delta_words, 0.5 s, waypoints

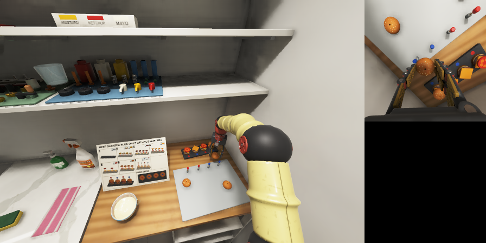R 241 694 586, 1 100 -1, -91 1 41, 56. Base. Camera 807, 0 57 82, 100 0 0

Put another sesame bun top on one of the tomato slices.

R left 46 down 2 away 117 tipaway 0 close 3 B500500500
